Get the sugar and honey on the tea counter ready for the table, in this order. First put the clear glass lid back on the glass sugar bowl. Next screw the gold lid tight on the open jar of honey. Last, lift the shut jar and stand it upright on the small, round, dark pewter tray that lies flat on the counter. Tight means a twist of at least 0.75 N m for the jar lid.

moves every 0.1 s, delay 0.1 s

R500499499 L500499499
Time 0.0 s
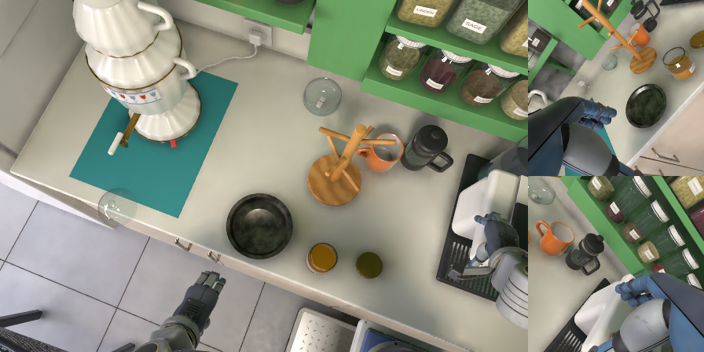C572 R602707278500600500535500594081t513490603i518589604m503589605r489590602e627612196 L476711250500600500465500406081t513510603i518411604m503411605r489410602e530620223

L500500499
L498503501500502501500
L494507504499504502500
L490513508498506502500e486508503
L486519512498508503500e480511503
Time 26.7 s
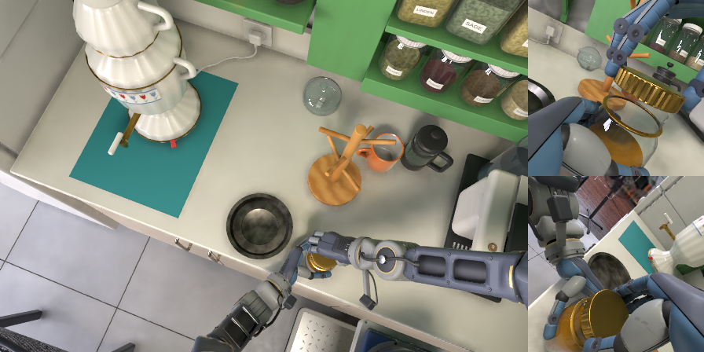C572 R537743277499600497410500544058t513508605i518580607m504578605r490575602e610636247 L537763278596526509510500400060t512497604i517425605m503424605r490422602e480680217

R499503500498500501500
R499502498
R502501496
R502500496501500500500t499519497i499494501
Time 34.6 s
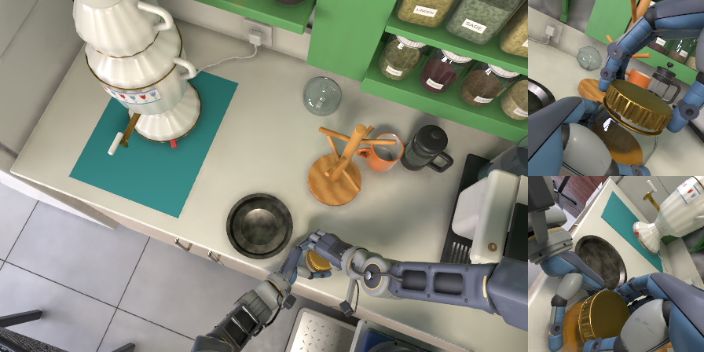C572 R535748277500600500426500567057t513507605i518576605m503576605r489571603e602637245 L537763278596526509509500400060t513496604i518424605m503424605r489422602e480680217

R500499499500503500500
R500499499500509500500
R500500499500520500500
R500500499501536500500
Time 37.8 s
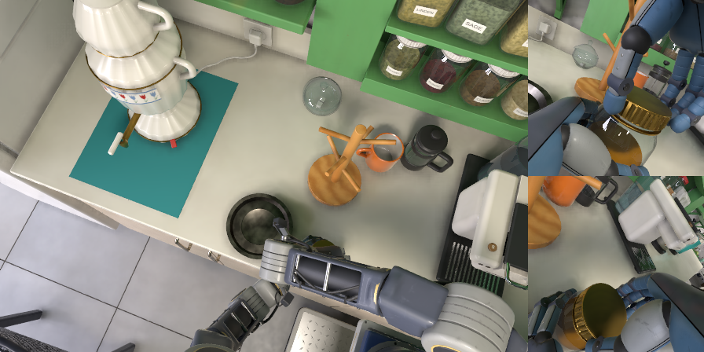C572 R534748276500600500599500513053t512509604i517577605m502572605r490566602e571659241 L537763278597525505505499400060t512495604i517424605m503423605r489421602e481679220

Rt500498500i500502500m500502500r500504500
Rt501496500i500504500m500504500r500506500
Rt503489499i500508500m500509500r500510500
Rt503481498i500511498m501517499r500513500
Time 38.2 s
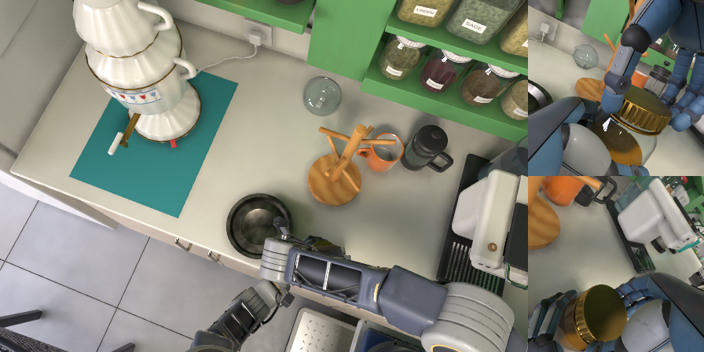C572 R534748276500600500599500512059t510506604i518579605m502575605r490570602e571659241 L537763278597526506506499400060t512496604i517424605m503423605r489421602e480679219

Rt502486499i500507499m501514500r500511500
Rt501495500i500502500m501504500r500508500
Rt500502501i500497501m501496500
Ri500495501
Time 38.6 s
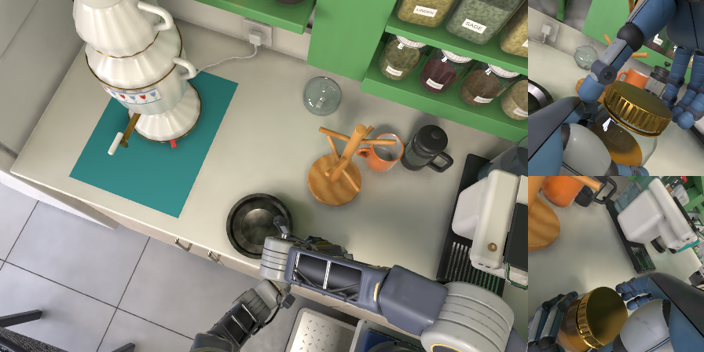C572 R534748276500600500599500512081t513490603i518589604m503590605r489583602e571659242 L537763278596526507507500400060t512496604i517424605m503423605r489421602e480680218

Rt500502501
hold
hold
R502495502500501500500t500501500
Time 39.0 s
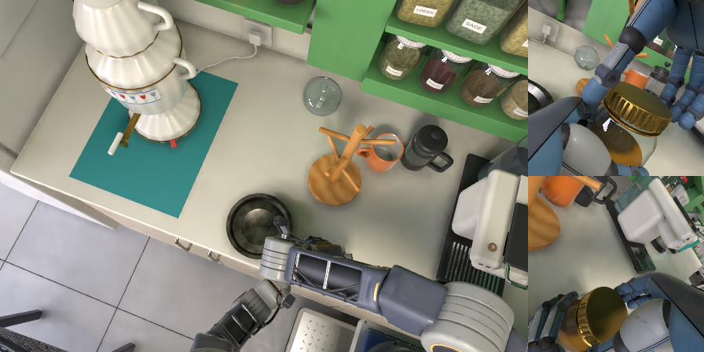C572 R534748276500600500599500512079t513493604i518584605m504585605r489585602e571659242 L537763278596526507507500400060t512496604i517424605m503423605r489421602e480680218

R503490504501502500500
R502481503501502500500
R501472499t500499500i500501500m500501500r500501500 L501498499
R505464493500497500500 L501494498t503460492i500524499
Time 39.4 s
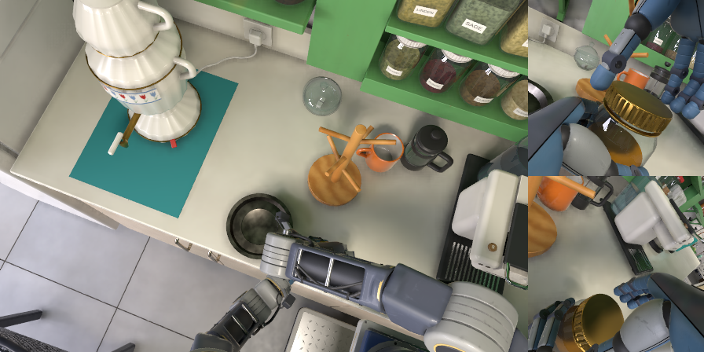C572 R535744278500600501600500510078t513494604i518584605m504585605r489585602e572658241 L537763278596526507507500400060t512496604i517424605m503423605r489421602e480680218

R511460486500494500500t500497499i500503499m500503500r500503500 L499487499
R518462479500490500500 L494477502
R523469473500487500500t500497499i500503499m500504500r500503500 L487470506
R523476473500487500500i500502500 L475474514500499500500
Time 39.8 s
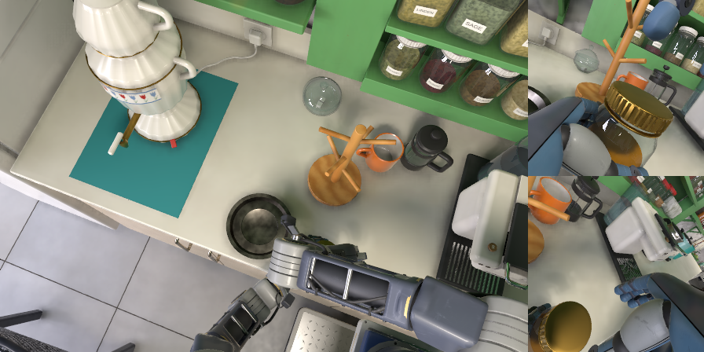C572 R539729273500600501598500518081t513492604i518587604m504587605r489587602e579644235 L536758278596526507507500400060t511496604i518424605m503423605r489421602e482675218

R519480478500489500500i500502500r500502500 L463483522500498500500
R513486485500493499500t500499500 L456491527501497500500
R508491491500496499500e510491496 L455497528501497500500
R504496495 L457502527500497500500
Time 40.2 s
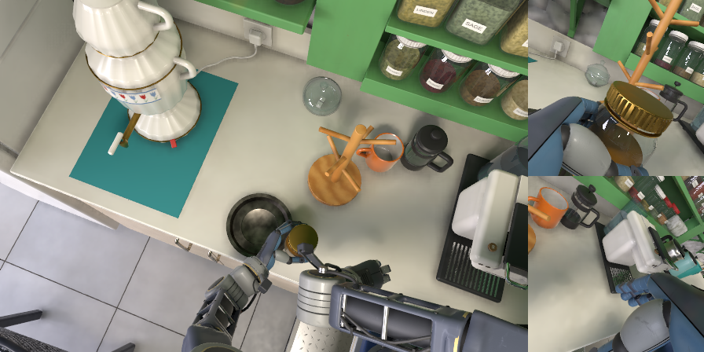C572 R547721264500600501594500533081t513490603i518589604m503589605r489590602e588632227 L522750287596526509510500400060t511496604i518424605m503423605r489421602e484668221

L460506524500497500500
L468513519500497501500
L478518513
L487517508500499500500
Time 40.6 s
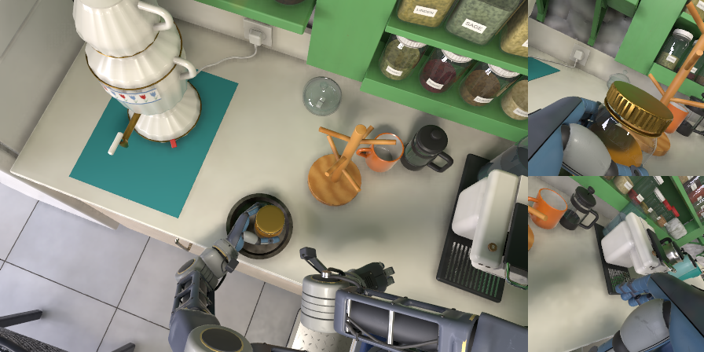C572 R548720263500600501594499535081t513489603i518589604m503589605r489590602e589631227 L505754298596526513513500401060t511496604i518424605m503423605r489421602e483676227

L493512504t505460492m500513498
L497505500
hold
hold
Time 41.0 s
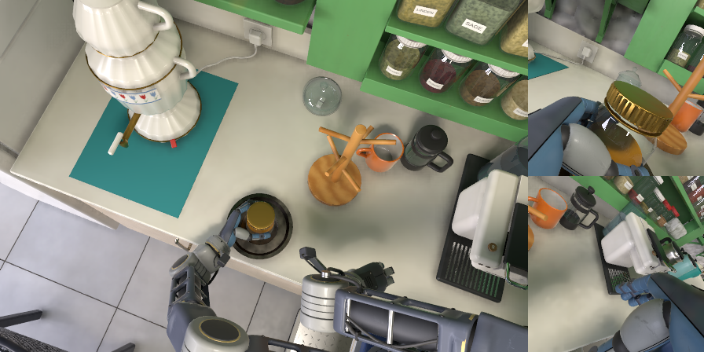C572 R548720263500600501594499535081t513489603i518589604m503589605r489590602e589631227 L501759300596526514514500401060t512496604i517424605m503424605r489421602e481682230

hold
L500500499
L500502499
L501504499
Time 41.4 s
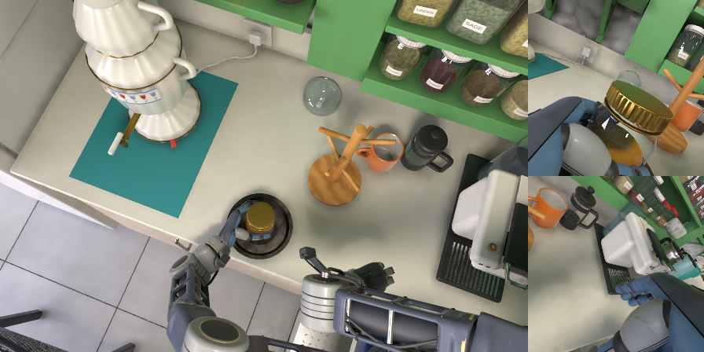C572 R548720263500600501594499534081t513489603i518589604m503589605r489590602e589631227 L501760300596526514514500401060t513496604i517424605m503424605r489422602e481682230

L501504499
L500504499
hold
hold
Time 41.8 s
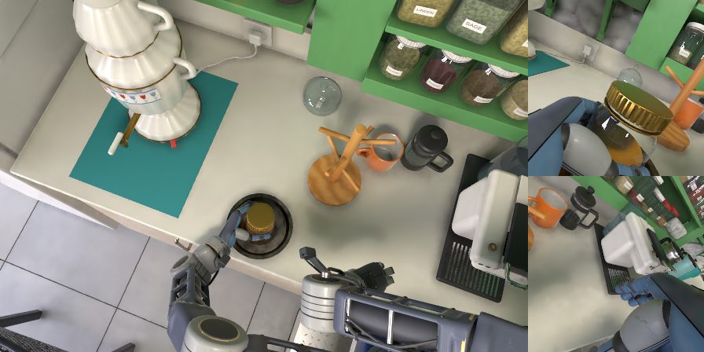C572 R548720263500600501594499534081t513489603i518589604m503589605r489590602e589631227 L501762300596526514514500401060t513496604i517424605m503424605r489422602e481684230

L501500499t502465494i500521499m500511498r501506500
Lt500485500i500509501m500505500r500503500
Lt500501500i500499500m500499500r500499500
Lt500503500i500497500m500497500r500497500
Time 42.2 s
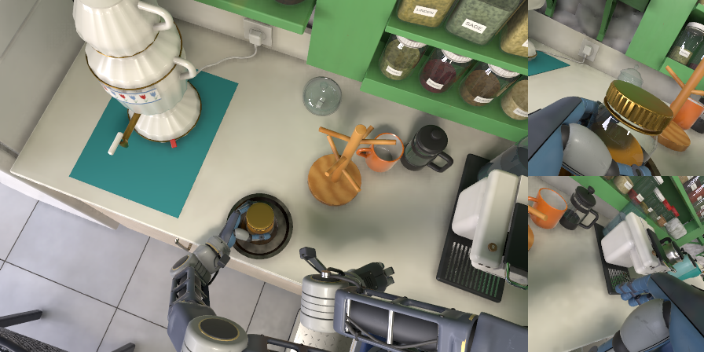C572 R548720263500600501594499534081t513489603i518589604m503589605r489590602e589631227 L500762300596526514514500401061t514497604i518424605m503423605r489422602e481685230

Lt500504500i500496500m500495500r500495500
Lt500513499i500490500m500487500r500488500
Lt500513498i499490499m500490500r500491500
Lt499508499i500493499m500495500r500496500
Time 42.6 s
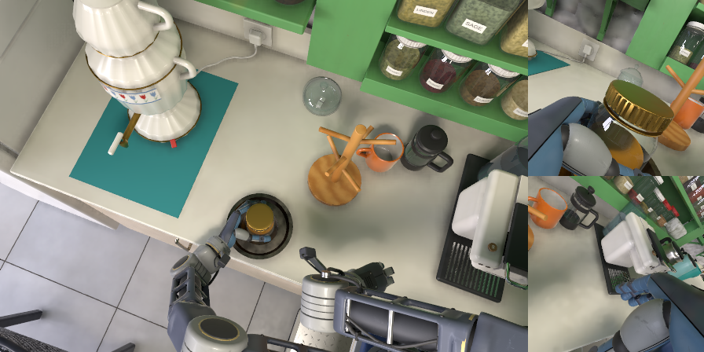C572 R548720263500600501594499534081t513489603i518589604m503589605r489590602e589631227 L501762300596526514514500401080t513507604i518414605m503414605r489413602e481685230

Lt499500500i500498499
hold
Lt500499500m500498500r500499500
L497498498
